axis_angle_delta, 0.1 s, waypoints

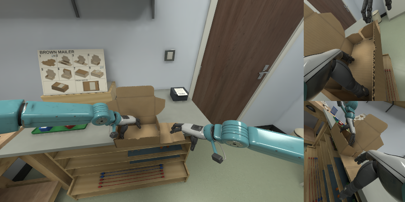R 450 -195 916, 20 17 -97, 74 62 26, 96, tips 15 -12 123, 21 106 124, 4 106 125. L 544 55 895, 2 -1 -100, -62 78 -2, 96, tips 16 9 122, 21 -104 125, 4 -107 125. Base. Head -7 34. Camera 167 -11 1350, 82 -11 -56, -13 -99 0

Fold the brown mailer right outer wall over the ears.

right position: 0.2 0.0 -0.1; rotation: -0.59 0.72 0.37 0.3; thumb: 0.0 0.0 0.0; index: 0.0 0.0 0.0; middle: 0.0 0.0 0.0
left position: -0.2 0.1 -0.7; rotation: 0.69 0.72 -0.08 1.3; thumb: -0.2 -0.1 0.0; index: 0.0 -0.2 0.0; middle: 0.1 0.5 0.2
base: 0.0 0.0 0.0
head: 0.6 0.0
